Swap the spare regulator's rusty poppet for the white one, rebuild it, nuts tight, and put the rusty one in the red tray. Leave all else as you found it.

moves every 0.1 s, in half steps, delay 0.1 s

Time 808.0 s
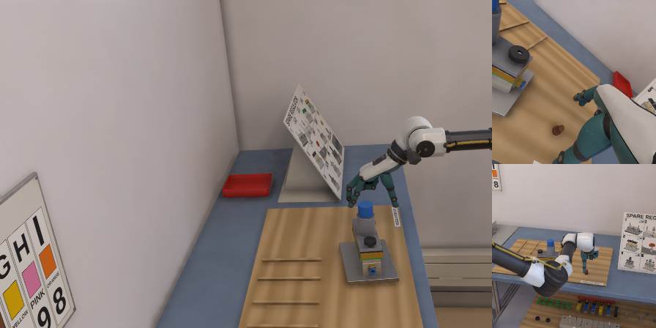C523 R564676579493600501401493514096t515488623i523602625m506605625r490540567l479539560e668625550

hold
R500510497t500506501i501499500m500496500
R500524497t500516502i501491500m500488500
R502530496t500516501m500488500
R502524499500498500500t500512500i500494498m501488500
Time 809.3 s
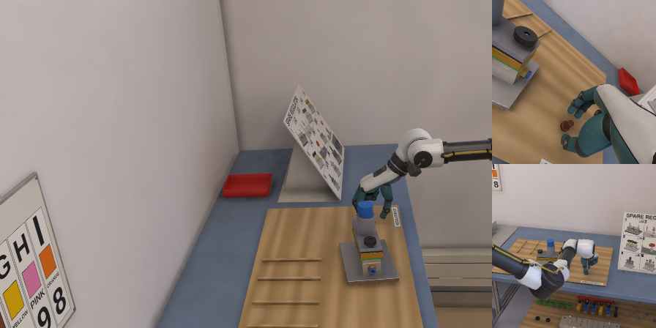C523 R564684579493600500401493514035t515522625i524572626m506571625r490540567l479539560e666630547

hold
Rt500505500i500494500m500495500
Rt500506500i500494500m500495500
Ri500494500m500495500
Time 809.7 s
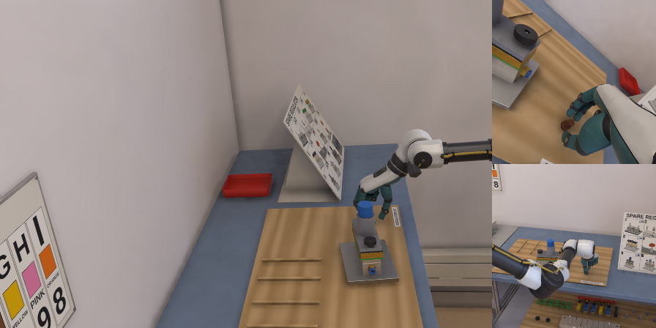C523 R564684579493600500401493514023t515527625i524564626m506565625r490540567l479539560e666630546

Rt500505500i500494500m500495500
Rt500505500i500494500m500495500
Rt500506500m500495500
Rt500502499m500499499r500500499
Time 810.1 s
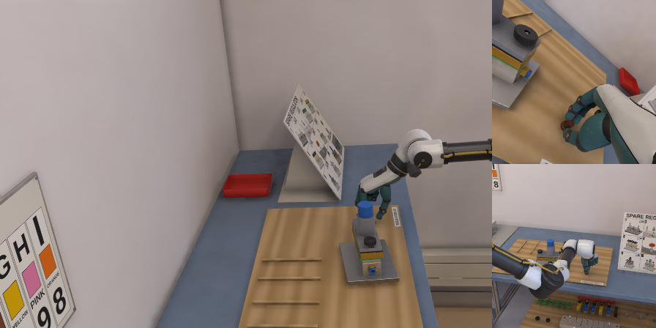C523 R564684579493600500401493514009t515534625i524557626m506559625r490540567l479539560e666630546

Rt500506498i499497499m500497499l500500499
Rt501511497i499494498m500495498r500500497l501500497
Rt501515495i498492497m499493497r500500497
Rt501513496m499493497r500500497l501501497
